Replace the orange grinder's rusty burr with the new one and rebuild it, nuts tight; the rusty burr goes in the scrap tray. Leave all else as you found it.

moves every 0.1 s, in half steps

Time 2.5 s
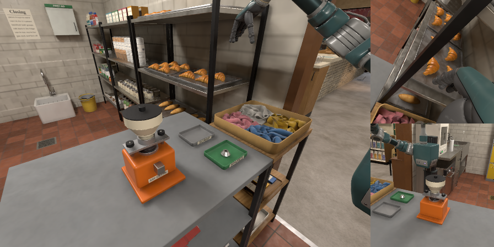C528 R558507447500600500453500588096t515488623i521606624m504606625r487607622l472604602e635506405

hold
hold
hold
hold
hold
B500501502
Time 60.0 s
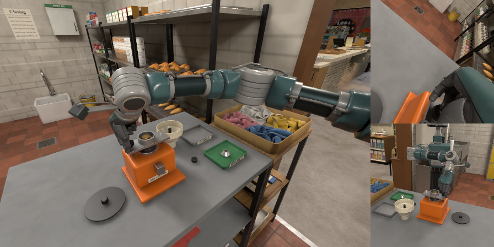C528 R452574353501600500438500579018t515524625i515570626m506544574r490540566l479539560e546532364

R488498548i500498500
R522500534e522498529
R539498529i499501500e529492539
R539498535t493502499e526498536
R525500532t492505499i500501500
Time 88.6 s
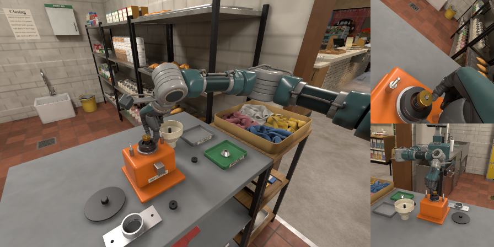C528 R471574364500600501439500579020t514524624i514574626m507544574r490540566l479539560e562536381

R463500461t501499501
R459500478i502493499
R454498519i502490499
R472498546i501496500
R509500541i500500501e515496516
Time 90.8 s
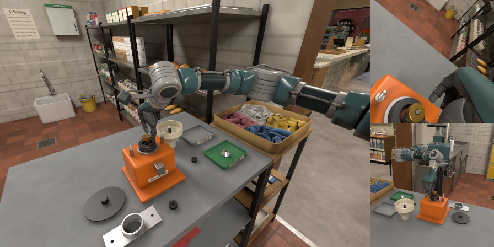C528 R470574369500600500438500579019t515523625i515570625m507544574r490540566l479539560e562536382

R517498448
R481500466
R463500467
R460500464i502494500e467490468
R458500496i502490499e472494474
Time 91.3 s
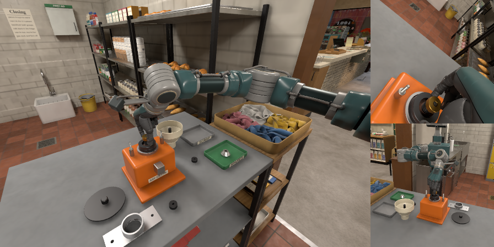C528 R467574360500600500439500579022t515524625i514577626m507544574r490540566l479539560e557535377

R458498537i502489499e485498484
R489498549i500498500e506506506
R522498534i500501500e522506523
R538498528e532502530
R538500528t494502499
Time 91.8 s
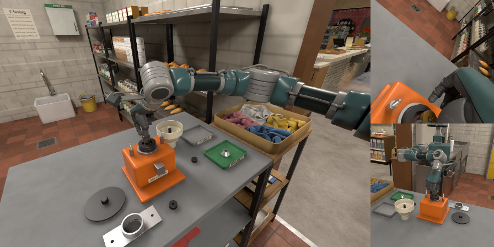C528 R465574367500600500438500579023t522518625i516569625m507544574r490540566l479539560e559535379

R545500498t492506499
R543498461t494508498
R515498449t499503499
R480498461t501500500
R464500465
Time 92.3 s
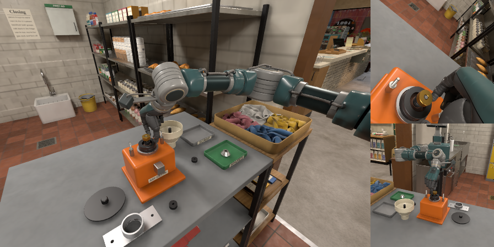C528 R471574364500600501439500579020t514524624i514574626m507544574r490540566l479539560e561536381

R461500462
R456500495i502491499
R460498536i501491499
R489498549i500498500e506496506
R522500534i499501500
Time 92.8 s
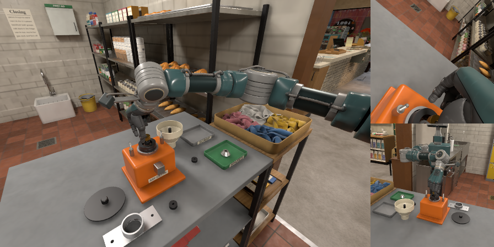C528 R462574365501600500438500579019t516522624i516569625m507544574r490540566l479539560e555535376

R536498526
R539500526i500501500
R545500498t492506499
R545500463t494509499
R515498449t499503500
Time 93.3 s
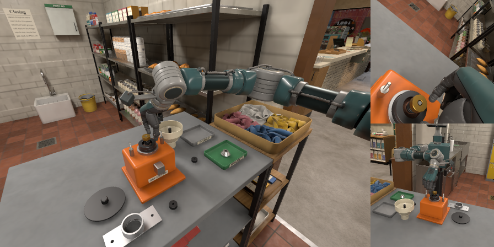C528 R472574366500600500439500579018t514523624i515570625m507544574r490540566l479539560e563536383

R481498460t501500500
R464500465
R460500464t501499500e467496468
R456498495i502490499e475492474
R460498536i501490499
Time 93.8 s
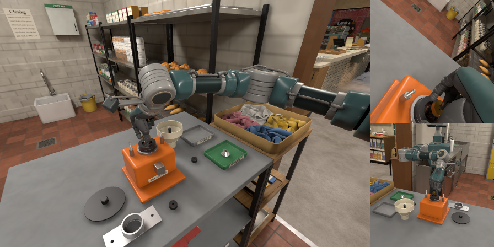C528 R464574360500600500438500579019t515524624i515571625m507544574r490540566l479539560e555535376

R489498549i500498500
R522500534i500501500
R536498526
R538498528
R545500498t493506499
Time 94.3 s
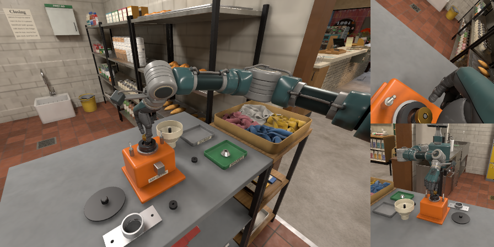C528 R467574369500600500438500579025t518517625i515570625m507544574r490540566l479539560e560536380

R546500462t494509499
R515500449t499503499
R480498461t501500500e471490475
R464500465
R461498462
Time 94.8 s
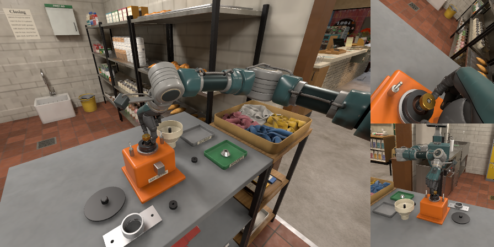C528 R469574362500600500439500580022t515524624i514578626m507544574r490540566l479539560e559535379

R456498495i502491499
R460498536i501490499
R489500549i500498500
R522500534
R536498526i499502501
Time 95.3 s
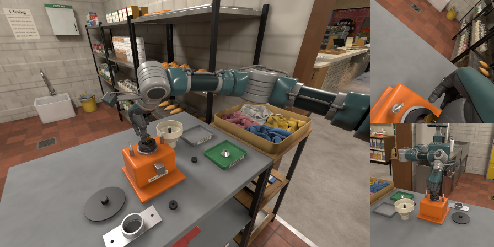C528 R463574366500600500438500579020t521521625i515569625m507544574r490540566l479539560e557535377

R536500532t494503499i500501500
R523500527
Rt493510499
hold
Rt500501500
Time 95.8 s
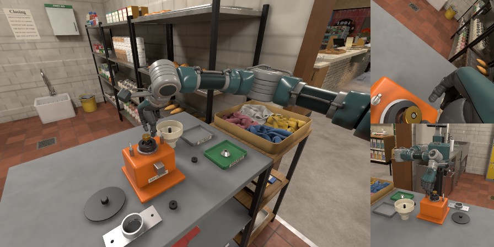C528 R468574372500600500439500579017t513525624i515570625m507544574r490540566l479539560e562536381

Rt502499500
Rt502498500
R513498482
R534500454e510492507
R530500444e500492500
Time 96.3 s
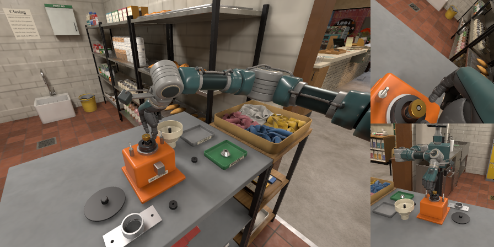C528 R471574367500600500438500579018t514524624i515570625m507544574r490540566l479539560e563535382

R498498458
R470498468
R460500461
R458500476i502493500
R453498517i502489499
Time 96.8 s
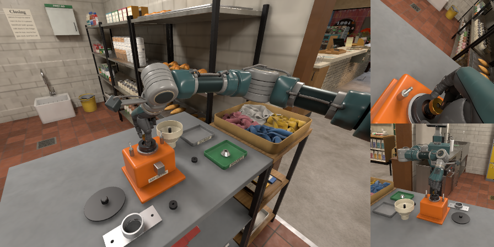C528 R465574359500600500439500579020t514523624i515573626m507544574r490540566l479539560e556535376

R471496547i500495500
R507500543i500499500
R533500529i499501500
R537500531i500501500
R541500517t493504500e532498528
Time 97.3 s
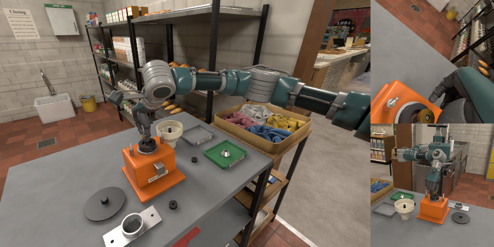C528 R466573368500600500438500578025t520517625i515570625m507544574r490540566l479539560e559536380

R549502479t493508499i500501500e526496522
R532500450
R495498455t501501500
R470498465
R463498461
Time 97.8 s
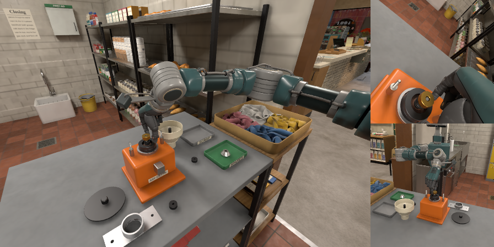C528 R470574363500600501439500580021t514524624i513577626m507544574r490540566l479539560e560535380

R458500476i502493499
R453498517i502489499
R472498546
R507500543i500499500
R532500530i500501501e530500529
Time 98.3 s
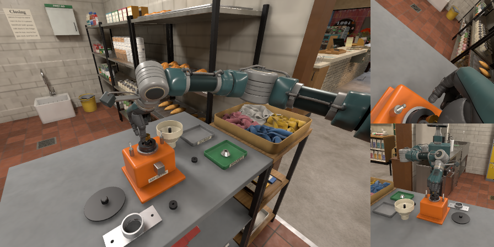C528 R462574366500600500438500579019t519522625i516568625m507544574r490540566l479539560e556536376

R537500531e530496529
R542500515
R549500479t492508499
R532500453
R495498455t499501500
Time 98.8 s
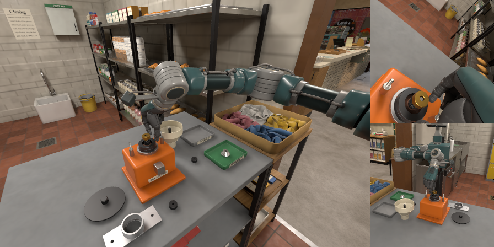C528 R473574365500600500439500579018t514524624i516570626m507544574r490540566l479539560e563535382

R470498463t501499500
R463498461
R459498478i502493499
R456498517i501489498
R472498546i500496499
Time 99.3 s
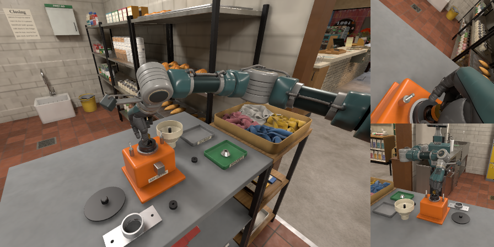C528 R463573361500600500438500579019t515523624i515570625m507544574r490540566l479539560e555535375

R506500541i499500500e514500514
R530500529e529496528
R537500531i500501500
R530500532t493504499
Rt493509499
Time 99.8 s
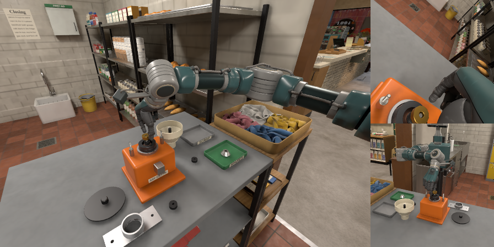C528 R468573371500600500439500579023t515519625i515570625m507544574r490540566l479539560e561535381

Rt498507499
R499498493t500502500
Rt502499500
hold
hold
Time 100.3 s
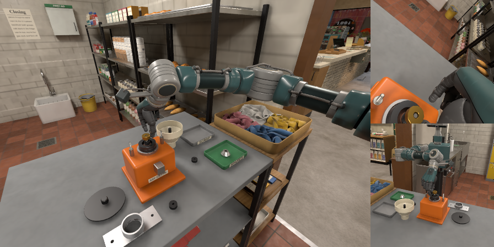C528 R468573371500600500438500579018t514524624i515570625m507544574r490540566l479539560e562535381

R501498499
hold
hold
hold
R522500468
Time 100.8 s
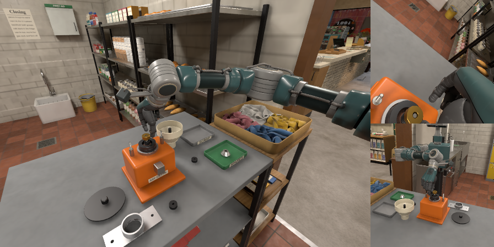C528 R468573371500600500438500579019t515523624i515570625m507544574r490540566l479539560e562535381

R540500443
R518500447
R482500464
R463502467
R461502465
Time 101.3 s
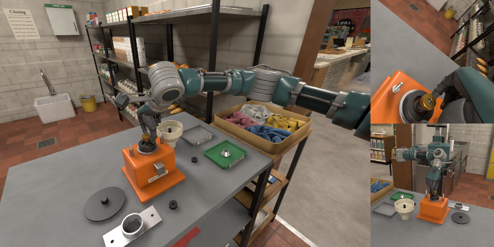C528 R469573362500600500439500579022t515523624i514578626m507544574r490540566l479539560e559535379

R459500498i502490499e472496474
R461498540i501492499e486498486
R489498549i500498500e504498504
R520502533i499501500
R536498526
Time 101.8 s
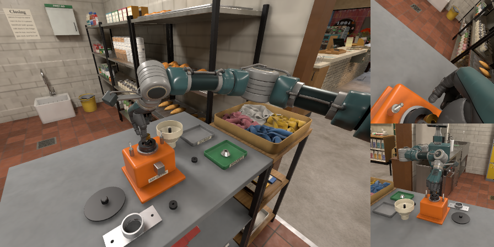C528 R463573366500600500438500578021t520520625i515569625m507544574r490540566l479539560e557535377

R539500529t494503500i500501500
R542502498t494508499
R542502457t498507499
R515498447t500502500
R481496460t502499500
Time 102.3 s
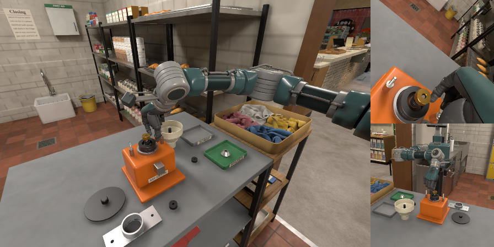C528 R473574364500600500439500579018t513525624i515571625m507544574r490540566l479539560e562536382

R465498467
R463500467t501499500e468496470
R460500499i501490499e472494474
R461498540i501492499e486500486
R488498548i500498500e504504504
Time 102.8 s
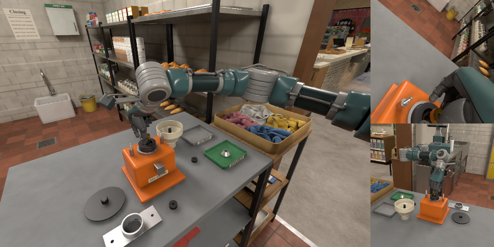C528 R462573363501600500438500579018t515523624i515569625m507544574r490540566l479539560e555535375

R520500533i500501500e519500520
R536500526
R539500529t495504499
R542500498t495508499
R542500457t498507499
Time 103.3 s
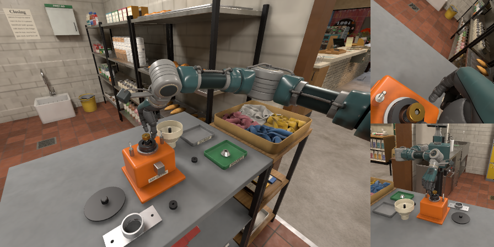C528 R470574370500600500439500579019t515522624i515570625m507544574r490540566l479539560e562535382

R515498447t500502500
R481498460t501499500
R465500467
R463500467i501494500
R459500498i501490500
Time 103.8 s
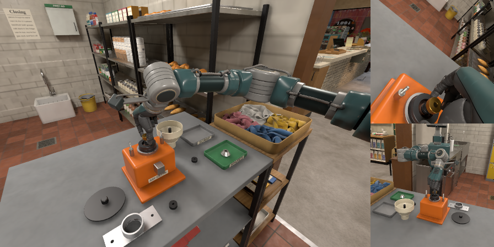C528 R467573360500600500439500579021t515523624i515575626m507544574r490540566l479539560e557535377

R460498539i501492500e485496484
R488500548i500498500
R522500534i500501500
R538500528
R535500528t495504500
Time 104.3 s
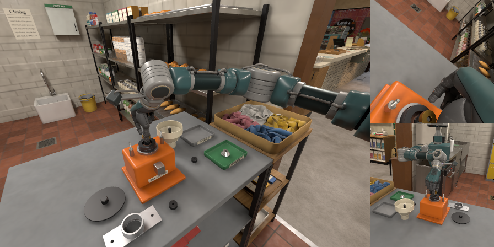C528 R465573367500600500438500579025t519516625i515569626m507544574r490540566l479539560e559535379

R517502500t495509500
R501502463t499508500
R495500457t500503500
hold
Rt501499500
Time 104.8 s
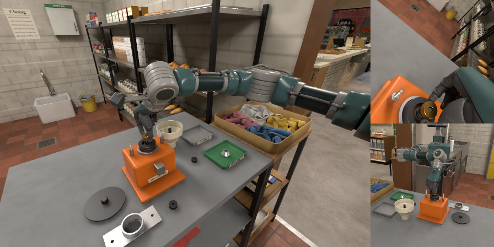C528 R467574364500600500438500579017t514525625i515570626m507544574r490540566l479539560e559535379

Rt501503500i500497500
Rt501506500i500494500
hold
Rt501501499i500498499
Rt501509497i501490497m500500498r500500499l500500499
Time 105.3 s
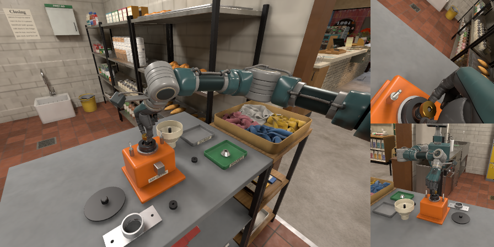C528 R467574365500600500438500579012t515528625i515566626m507544574r490540566l479539560e559535379

Rt502518494i503482494m500500497r500500497l500500497
Rt502524492i503478492m500500497l501500497
Rm500500497r500500497
Ri504478492m500500497r500500497l501501498
Rt503523492m500500497l501500498
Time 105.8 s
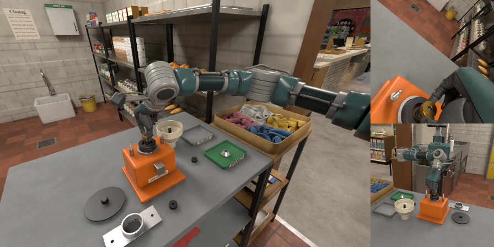C528 R467574365500600500438500579010t514530624i515565625m507544570r490540562l479540556e559535379

Rm500500497r500500497l500500498
Rm500500497r500500497l500500498
R500496497
R500492497500498500500m500500497r500501497l500501498
R499490496500490500500
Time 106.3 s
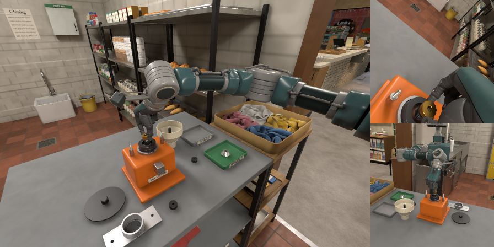C528 R467573365500600500438500578009t513530624i518565625m507544566r490540558l479540553e559535379

R500492497500478500500
R500494497500448500500t506523492m500501498r500501499l500501499e531504526
R500496497500428500500
R501488499501446501500
R502480496r500501499
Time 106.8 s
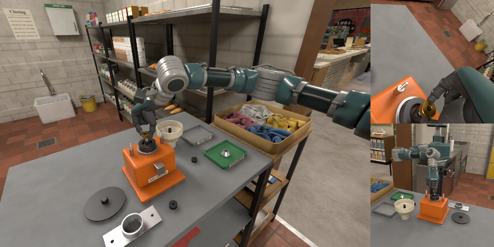C528 R467571365500600500412500547010t515530624i518565625m507545563r490541557l478541551e566536385

R500472494
R503472494
R517484498500504500500
R537500498500508500500
R561520497500512500500e539504526
